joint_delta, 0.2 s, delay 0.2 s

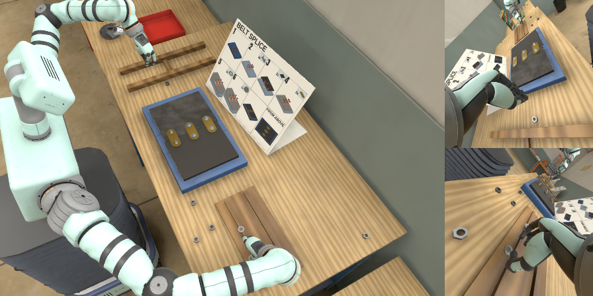R joints 57 82 -39 58 164 -119 -59, 500 -493 876, 0 0 -100, -1 100 0, 19, tips 14 17 90, 14 61 92, 6 36 62. L joints 72 95 -42 112 144 -78 -7, 471 270 1005, -1 1 -100, -42 91 1, 0, tips 11 -40 102, 18 -37 104, 3 -41 105. Torso joints 160. Base. Camera 290 -717 1887, 25 50 -83, 90 -44 0

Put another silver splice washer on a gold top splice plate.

R475479541483474486497501t499500501i500500500m500500500 L503501501500503497502500t504493497i499504498m501504498 T498
